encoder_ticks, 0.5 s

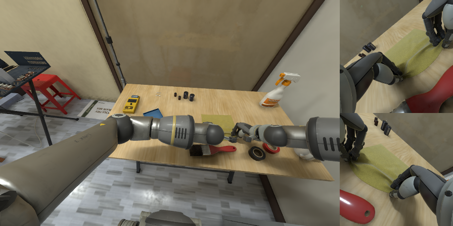R joints -56 118 35 109 12 -23 102, 596 -288 13, -1 13 -99, 99 12 1, 6, tips 10 24 106, 18 42 105, 4 44 105, -11 41 102, -24 41 92. L joints 82 4 -93 90 17 -78 95, 586 -158 13, 2 -14 -99, -100 3 -2, 0, tips 12 -30 105, 18 -41 105, 4 -45 104, -10 -39 102, -24 -41 92. Torso joints 158. Camera 276 9 527, 64 6 -76, 10 -99 0
1414,3390,2444,3290,2183,1785,3210,6,10,24,106,18,42,105,4,44,105,-11,41,102,-24,41,92,2981,2088,993,3071,2245,1158,3130,0,12,-30,105,18,-41,105,4,-45,104,-10,-39,102,-24,-41,92,158

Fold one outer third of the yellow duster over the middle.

1397,3388,2459,3282,2167,1788,3218,0,13,39,104,17,41,105,4,42,105,-11,38,102,-23,40,92,2979,2087,991,3065,2243,1161,3131,0,14,-44,102,17,-36,103,3,-42,104,-10,-38,102,-23,-40,92,157
